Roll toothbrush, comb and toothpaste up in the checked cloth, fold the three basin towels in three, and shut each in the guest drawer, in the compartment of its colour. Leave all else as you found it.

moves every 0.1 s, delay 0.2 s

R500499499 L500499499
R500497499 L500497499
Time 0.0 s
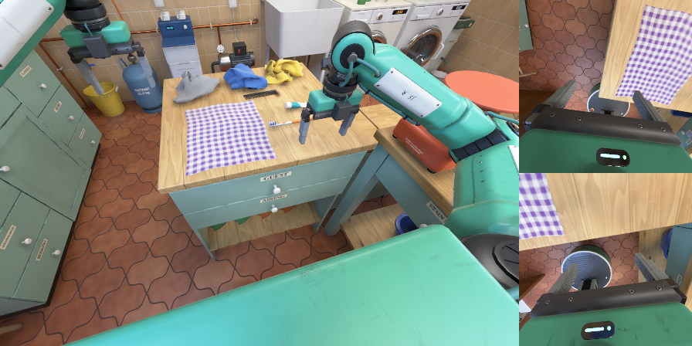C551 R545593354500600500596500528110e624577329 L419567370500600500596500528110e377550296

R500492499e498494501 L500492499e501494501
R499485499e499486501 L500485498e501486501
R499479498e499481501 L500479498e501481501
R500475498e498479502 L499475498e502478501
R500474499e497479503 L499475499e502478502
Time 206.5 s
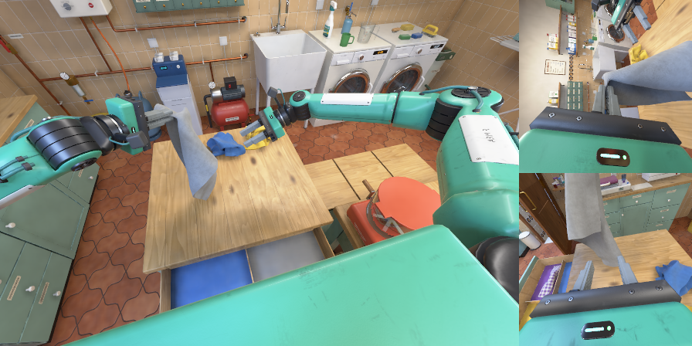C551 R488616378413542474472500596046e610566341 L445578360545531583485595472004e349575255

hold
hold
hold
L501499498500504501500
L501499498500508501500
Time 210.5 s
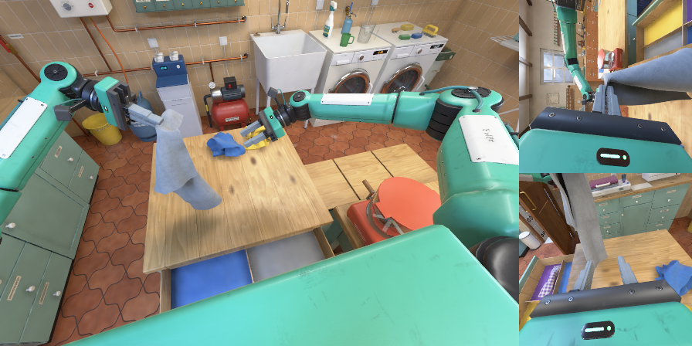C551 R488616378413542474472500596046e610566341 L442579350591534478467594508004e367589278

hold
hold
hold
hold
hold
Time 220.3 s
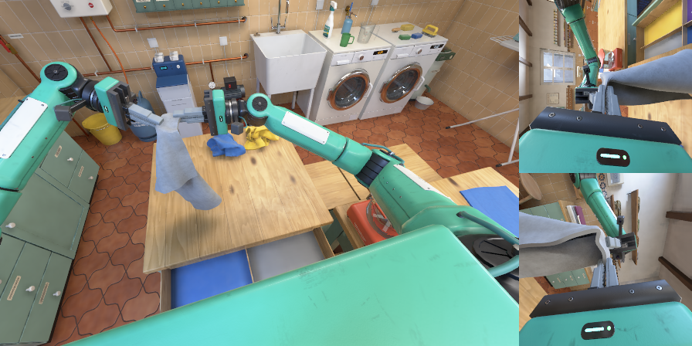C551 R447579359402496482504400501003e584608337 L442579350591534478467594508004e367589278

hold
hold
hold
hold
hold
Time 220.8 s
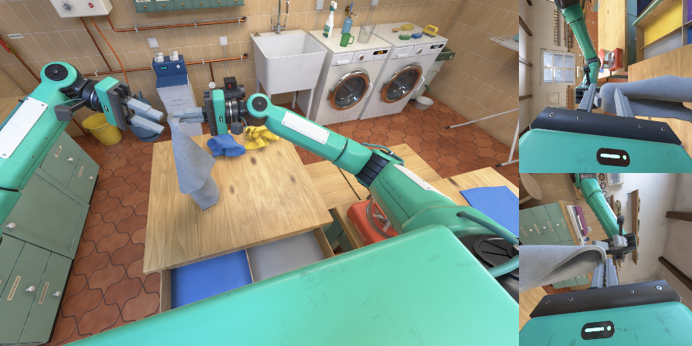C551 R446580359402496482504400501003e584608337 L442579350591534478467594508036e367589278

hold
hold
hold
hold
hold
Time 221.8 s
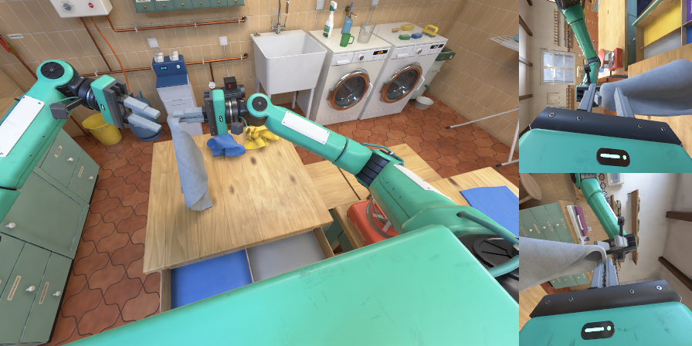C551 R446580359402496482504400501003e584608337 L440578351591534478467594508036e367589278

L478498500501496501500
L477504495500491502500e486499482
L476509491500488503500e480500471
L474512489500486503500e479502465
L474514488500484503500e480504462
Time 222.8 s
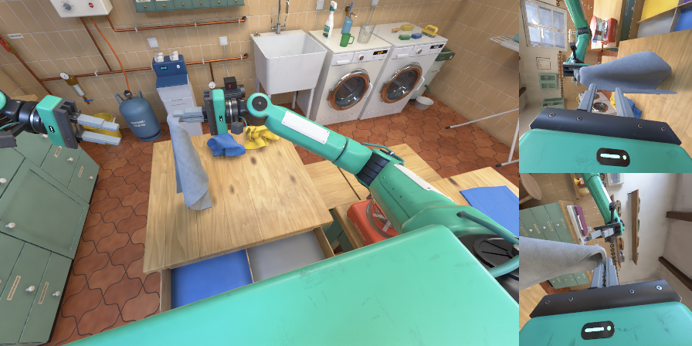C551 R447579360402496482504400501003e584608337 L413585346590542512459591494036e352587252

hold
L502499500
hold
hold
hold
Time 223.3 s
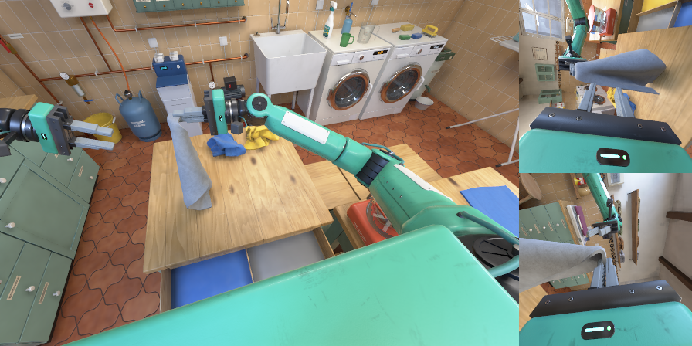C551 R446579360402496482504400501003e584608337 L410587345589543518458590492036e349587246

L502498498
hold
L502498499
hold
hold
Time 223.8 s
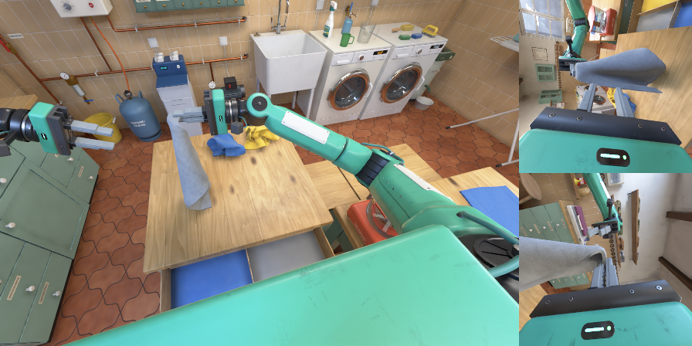C551 R446579360402496482504400501003e584608337 L410587345589543517458590492036e349587246

hold
hold
hold
hold
hold
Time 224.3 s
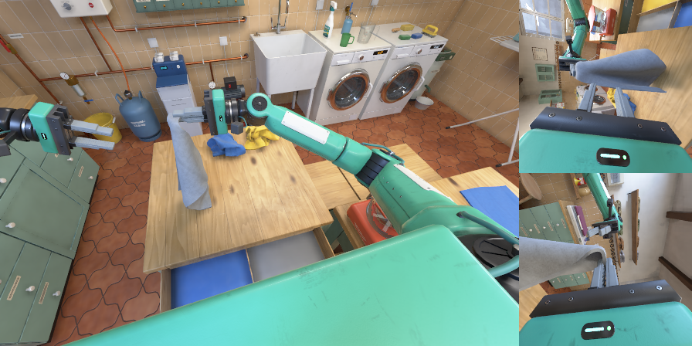C551 R446579360402496482504400501003e584608337 L411586345589543517458590492036e349587246

hold
hold
hold
hold
hold
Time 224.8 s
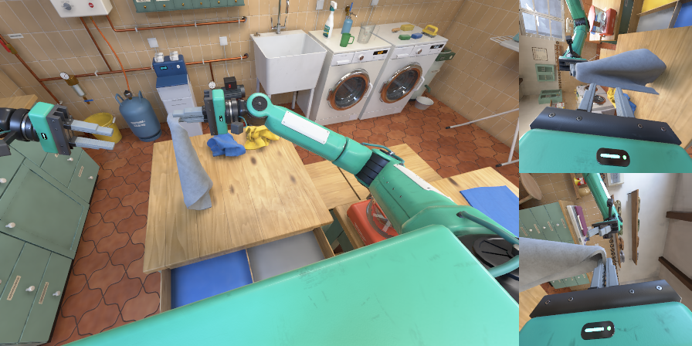C551 R446579360402496482504400501003e584608337 L411586345589543517458590492036e349587246

hold
hold
hold
hold
hold
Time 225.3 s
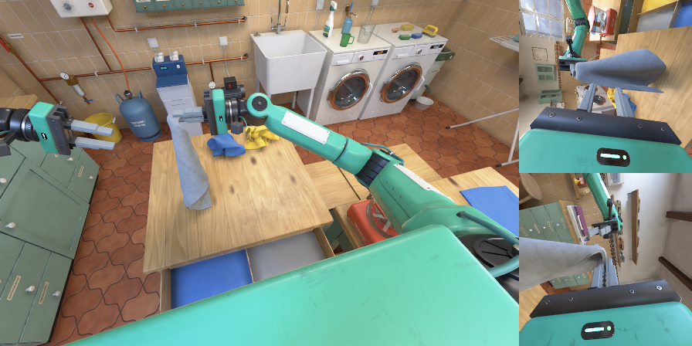C551 R446579360402496482504400501003e584608337 L411586345589543517458590492036e349587246

hold
hold
hold
hold
hold
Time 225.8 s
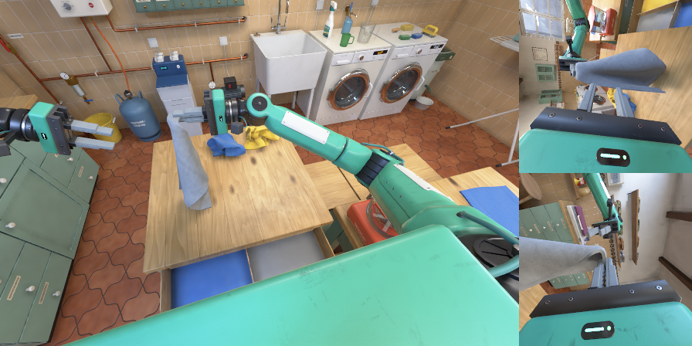C551 R446579360402496482504400501003e584608337 L411586345589543517458590492036e349587246

hold
hold
hold
hold
hold
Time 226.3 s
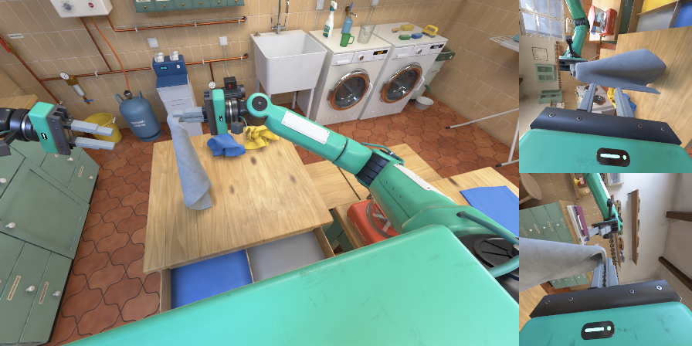C551 R446579360402496482504400501003e584608337 L411586345589543517458590492036e349587246

R504499499499502498500 L503501499498498500500
R508500499497505495500 L506502498496496500500
R512501499495507492500 L508504497494493501500
R514501499494509490500e527454512 L510505497492491502500
R515501499494510489500e529442513 L510506497491490501500
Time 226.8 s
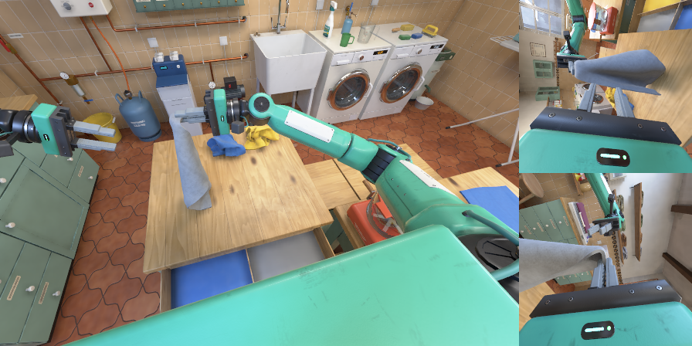C551 R448580360401501487499400504003e588604338 L412587344588543519459590486036e349587245

R516502499494510489500e524434512 L509506497491490501500
R515503499493509489500e519431509 L509506497492491501500
R515502500493509489500e513434505 L508505498492492501500
R515502499493509489500e508452501 L508505497492491501500
R516503497493509489500e509480497 L510505497492490501500
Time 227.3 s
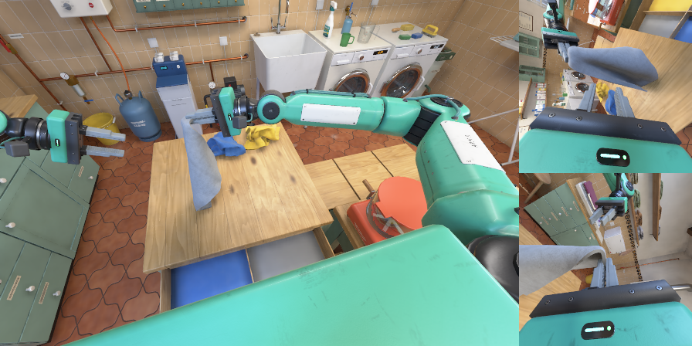C551 R456581360402519503482403517003e601573344 L416591344583549527461585465036e347585241

R516503497493510489500e506497497 L510506497491490501500
R517502498493510489500e505498497 L510506497491491502500
R517503499493510489500e504497498 L510508496491491502500
R517501499493510489500e502490499 L509504497492490501500
R517504497492510489500 L509508496491490501500
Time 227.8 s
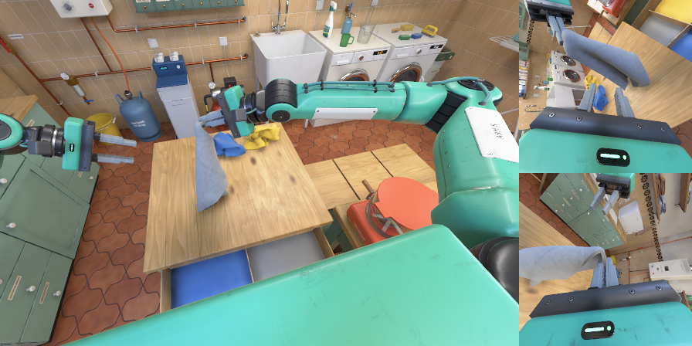C551 R464584360410539516467411533003e606563343 L421596343576556532467577445036e346584239

R517500498493510489500 L509505497491490501500
R517503497493510489500 L510507496491491501500
R517503497493510489500 L509506496491491501500e500494505
R517503497493510489500 L509506496491490501500
R518502497493510488500 L509506497491490501500
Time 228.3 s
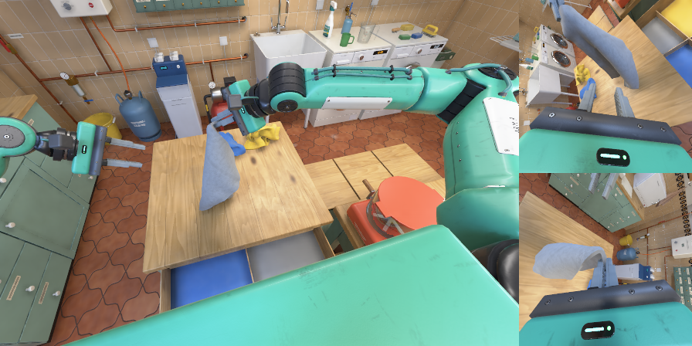C551 R473584359424559526459425551003e608555342 L425598342569563536478566428036e346580239

R518502497493510488500 L510507496491491501500
R517501497493510489500 L509507496491491502500
R517501497493510489500 L509506495491490502500
R518501497493510489500 L509506495491490501500
R519501497493509489500 L510506496491490501500
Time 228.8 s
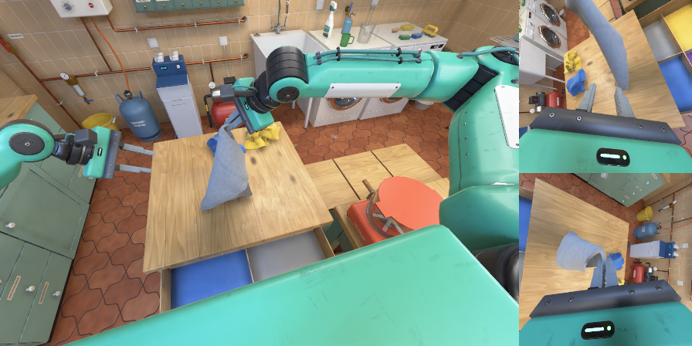C551 R482586358443577529456441568003e607548342 L430603340561570536491552415036e346578242

R519502496493509489500 L510506496491490501500
R518502496493510489500 L510506496491491501500
R518502496493510488500 L509507495491491501500
R518500496494510488500 L509507495491491502500
R518500496494510489500e492487501 L509506495492490501500
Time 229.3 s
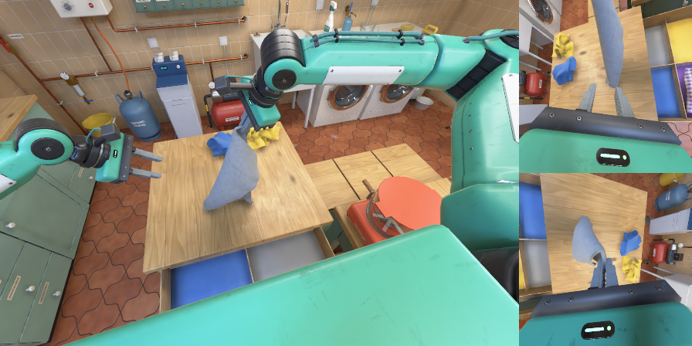C551 R492588357465590527459460582003e604542343 L435607338553577534507536407036e347577247

R519500496493510489500 L509506495491490501500
R519501495493510489500 L509506495491491501500
R516500496494509490500 L508505496492492501500
R512500497495506493500 L506504497494494501500
R506499497497504496500 L504502497497496501500
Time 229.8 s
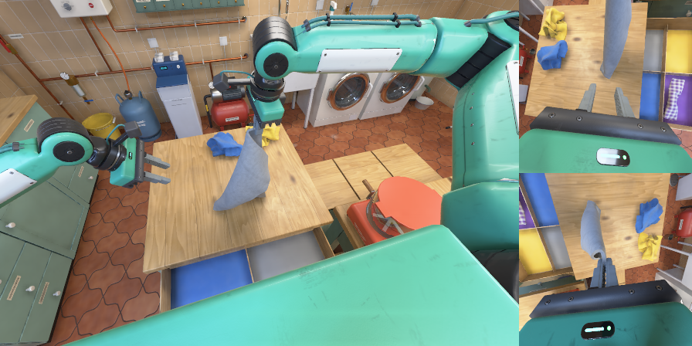C551 R501588355489597520469478592003e601536343 L439610336546584530523521405036e349578253

R503499498
L501499498500500500500
hold
hold
hold
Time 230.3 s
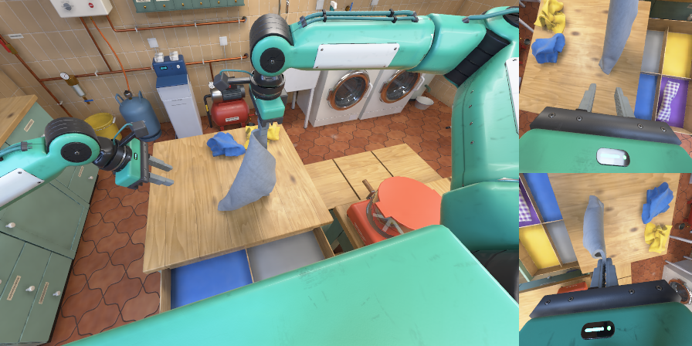C551 R504588355495598517472483595003e600535343 L440611336544585528528517405036e350578256

hold
R500500499 L500500499
hold
hold
hold
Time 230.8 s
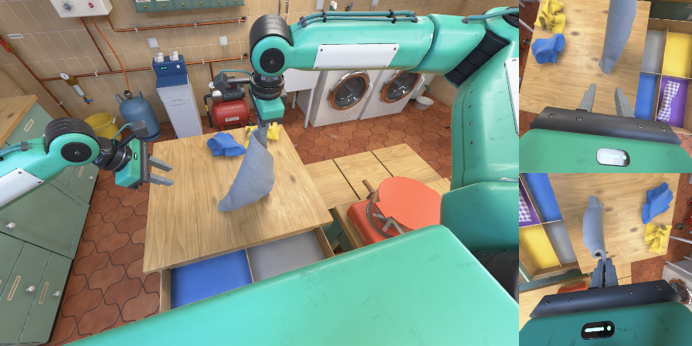C551 R503589355495598517472482594003e599535343 L440612336544585528527517405036e350578255

hold
hold
hold
hold
hold
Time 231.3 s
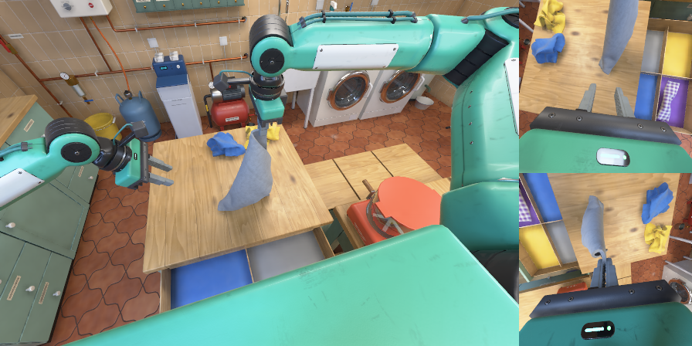C551 R503589355495598517472482594003e599535343 L440612336544585528527517405036e350578255

hold
hold
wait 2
B494498500
B483494500
L502498497 B470490500
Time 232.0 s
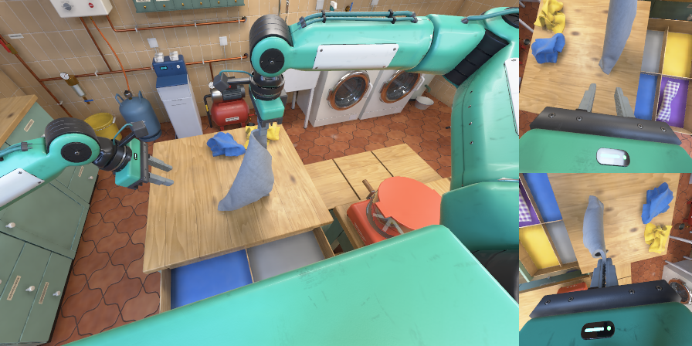C551 R503589355495598517472482594003e599535343 L440612336544585528527517405036e350578255

B458486500
B449483500
B444481500
B441480500
B443481500
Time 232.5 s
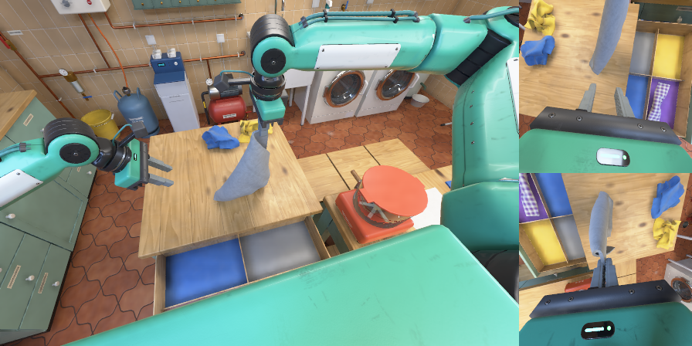C551 R504588354495598517472482594003e600535343 L441611335544585528527517405036e350578255

B448483500
B455485500
B465488500
B477492500
hold
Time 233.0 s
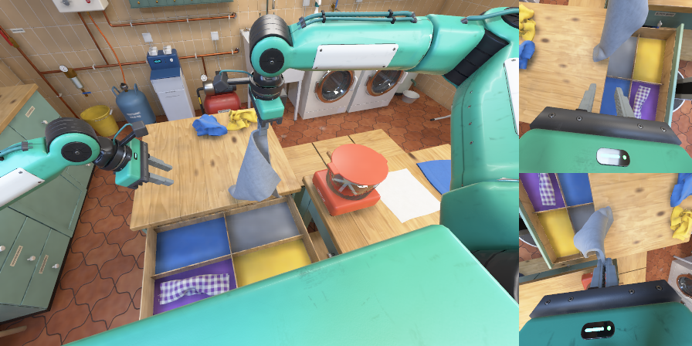C551 R503589355495598517472482594003e599536344 L440612336544585528527517405036e349578256

hold
hold
hold
hold
hold
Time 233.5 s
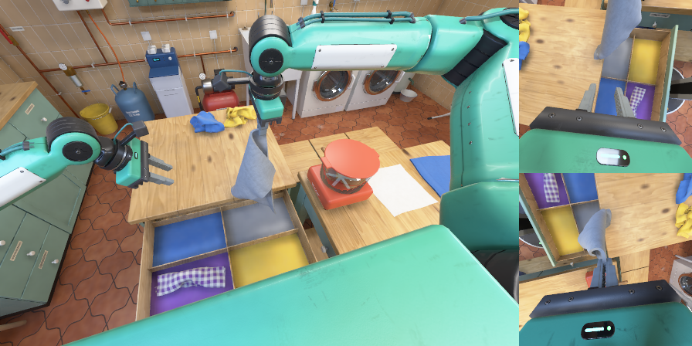C551 R503589356495599516472483595003e599536343 L440612336544585528528517405036e350578255

hold
hold
hold
hold
hold
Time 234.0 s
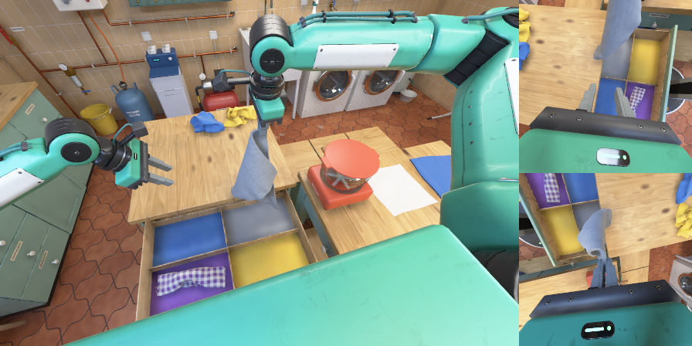C551 R503589355495598517472482594003e599535344 L440612336544585528527517405036e350578256

hold
hold
hold
hold
hold
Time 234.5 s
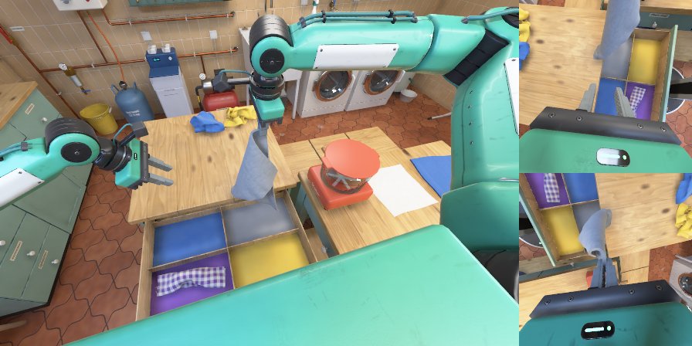C551 R503589355495598517472482594003e599535344 L440612336544585528527517405036e350578255

hold
hold
hold
hold
hold
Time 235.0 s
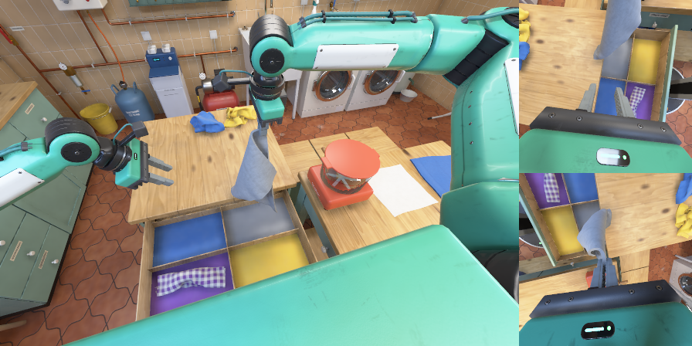C551 R503589355495598517472482594003e599535343 L440612336544585528527517405036e350578255

hold
hold
hold
hold
hold
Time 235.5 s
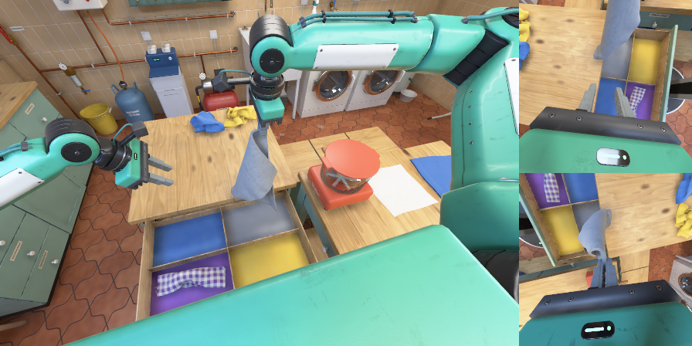C551 R503589355495598517472482594003e599535343 L440612336544585528527517405036e350578255

hold
hold
hold
hold
hold
